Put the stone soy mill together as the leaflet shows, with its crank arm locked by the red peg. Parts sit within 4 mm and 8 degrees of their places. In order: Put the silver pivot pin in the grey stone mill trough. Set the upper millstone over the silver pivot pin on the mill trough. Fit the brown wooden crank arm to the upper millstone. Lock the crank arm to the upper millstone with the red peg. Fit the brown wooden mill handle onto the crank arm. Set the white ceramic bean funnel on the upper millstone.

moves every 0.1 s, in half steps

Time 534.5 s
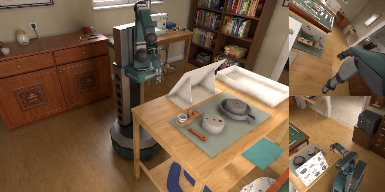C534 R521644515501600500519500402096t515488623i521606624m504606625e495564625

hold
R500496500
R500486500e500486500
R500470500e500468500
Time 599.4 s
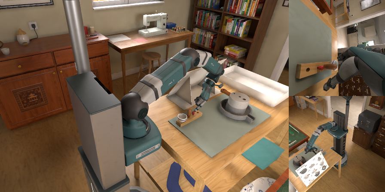C534 R581675485451587512476500403067t515491624i516603625m506543582e551588454

Rm500499494
Rm500501497
R500502500t500505501i500495501
R500514500t500512501i500484501
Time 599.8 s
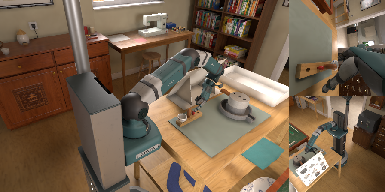C534 R581675485451587512476500403066t516491624i515601625m506544575e551588454

R500530500t500515501i500484501
R500548500t500513500i500488500
R499558499t500512500i500487500
R500552500t500513500i500487500
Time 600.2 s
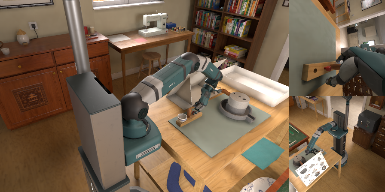C534 R581685485451586512476500403039t516508624i515581625m506544574e552593455

R500540500t500513500i500488500
R499522499t500511500i500488500
Rt500509500i500488500
R500500500t500509500i500495500
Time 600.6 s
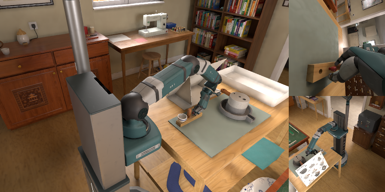C534 R581689485451586512476500403018t515522625i515567626m506544574e553597455

Rt500509500i500496500
Rt500502499i500495499m500500499
Rt500503500i500495500m500499500
Rt499504500i500495500
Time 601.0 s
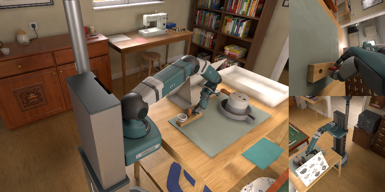C534 R581689485451587512476500403011t516527624i515562625m506544574e553597455

Rt499504500i500496500
Rt500505500i501495500
Rt500505500i500495500m500501500
Rt500502499i500498499
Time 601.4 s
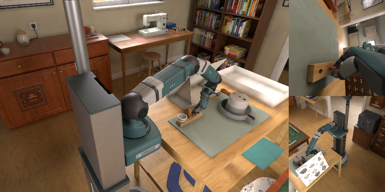C534 R581689485451587512476500403005t515531625i516559626m506543574e553597455

Rt501506498i501493497m500500498
Rt501511496i502489495m500500497
Rt501513496i502488496m500500497
Rm500500497
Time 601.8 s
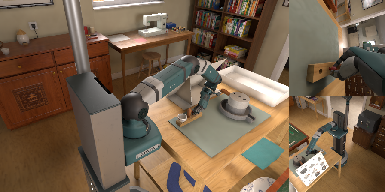C534 R581689485451587512476500403003t515532624i516557625m506544572e553597455

Rm500500497
Rm500500497
Rm500500497
Rt501509498i501491497
Rt500503499i500497499m500500501
Rt500499500i500501500
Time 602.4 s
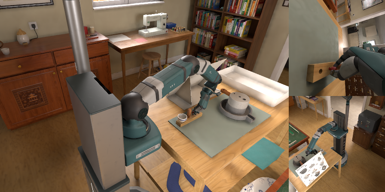C534 R581689485451587512476500403004t515532624i516558625m507544567e553597455

Rt500497500i500503500
Rt500495500i499505500
Rt500492500i499511500m500500502
Rt500496500i499509500
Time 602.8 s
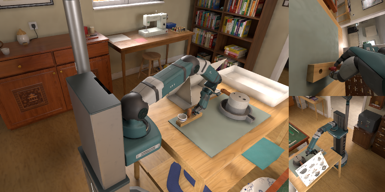C534 R581689485451587512476500403015t515525624i515566625m507544570e553597455

Ri500505500m500500502
Rm500500502
Rm500500502
hold
Rm500500502
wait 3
R499500501t501504500i500496500
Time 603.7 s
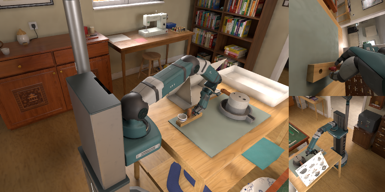C534 R581689485451587512476500403017t515524624i515569625m507544574e553597455

hold
Rt500504500i500495500
Rt500503500i500495500
Rt500503500i500495500
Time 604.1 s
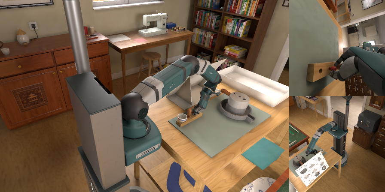C534 R581689485451587512476500403009t515529624i515563625m507544574e553597456

Rt500503500i500495500
Rt500503500i501495500
Rt500503500i501495500
Rt500502500i500497499
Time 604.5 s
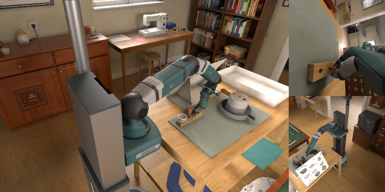C534 R581689485451587512476500403005t515531624i516559626m507544574e553597455

Rt501507498i501493497m500500498
Rt501512496i502489495m500500497
Rt501513496i502489496m500500497
Rt501513496i502488496m500500497
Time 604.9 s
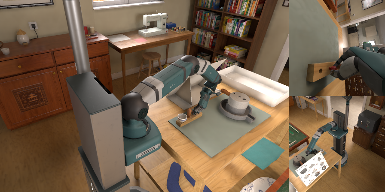C534 R581689485451587512476500403003t515532624i516558625m507544572e553597455

Rm500500497
Rm500500497
Rm500500497
hold
R500498500m500500497
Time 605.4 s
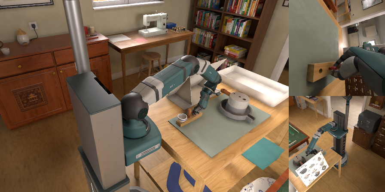C534 R581689485451587512476500403003t515532624i516558625m507544567e553597455

R500486500
R500472500m500500497
R500456500
R503446500503498500500
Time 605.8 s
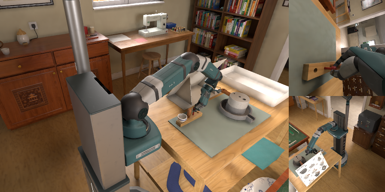C534 R581682485451587512476500403003t515532624i516558625m507544564e552593455

R516452504517488503500m500501498
R530466510532476505500
R539474512542468503500
R544478513545464501500
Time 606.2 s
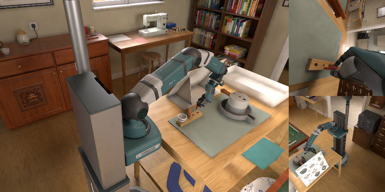C534 R586676487447582521490519402004t515532624i516558625m507545562e552586452

R544480513544462499500
R545480515541460496500
R545482515540458495500
R544480516537456492500
